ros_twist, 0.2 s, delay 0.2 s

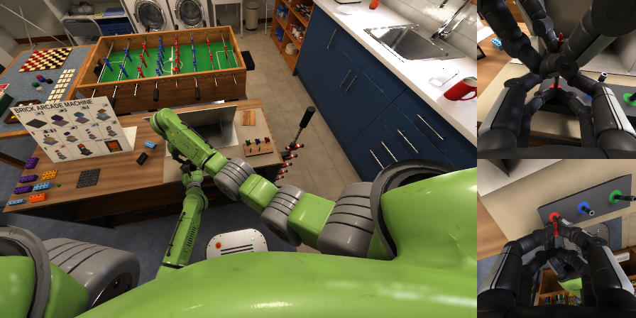R 505 170 887, 0 0 -100, -28 -96 0, 1, tips 18 -9 147, 18 8 147, -18 6 145, -18 -6 145. L 510 166 831, 93 14 -34, 15 -99 0, 4, tips 18 11 147, 18 -9 147, -18 -7 146, -18 5 146. Base. Camera 97 -9 1546, 49 -8 -87, -16 -99 0

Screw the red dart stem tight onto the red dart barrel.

right_twist: {linear: {x: 0.031, y: 0.019, z: -0.001}, angular: {x: -0.01, y: -0.02, z: -2.23}}
right_gripper: {position: 0.000}
right_thumb: {thumb_x: 0.000, thumb_y: 0.000, thumb_z: 0.000}
right_index: {index_x: 0.000, index_y: 0.000, index_z: 0.000}
right_middle: {middle_x: 0.000, middle_y: 0.000, middle_z: 0.000}
right_ring: {ring_x: 0.000, ring_y: 0.000, ring_z: 0.000}
left_twist: {linear: {x: 0.000, y: 0.000, z: 0.000}, angular: {x: 0.00, y: 0.00, z: 0.00}}
left_gripper: {position: 0.000}
left_thumb: {thumb_x: 0.000, thumb_y: 0.000, thumb_z: 0.000}
left_index: {index_x: 0.000, index_y: 0.000, index_z: 0.000}
left_middle: {middle_x: 0.000, middle_y: 0.000, middle_z: 0.000}
left_ring: {ring_x: 0.000, ring_y: 0.000, ring_z: 0.000}
cmd_vel: {linear: {x: 0.000, y: 0.000}, angular: {z: 0.00}}
